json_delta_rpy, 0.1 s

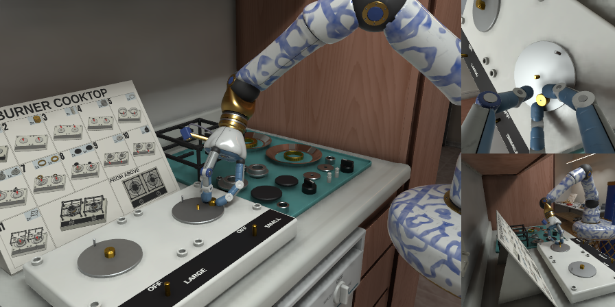R 500 336 70, -13 59 -80, 14 -78 -61, 17, tips 0 -16 146, 15 6 146, -16 8 146. Base. Camera -48 903 472, 61 -70 -36, -76 -65 -2

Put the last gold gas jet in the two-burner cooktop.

{"arm": {"grip": 0.19, "index": {"index_x": 0.6, "index_y": 1.1, "index_z": 0.2}}}
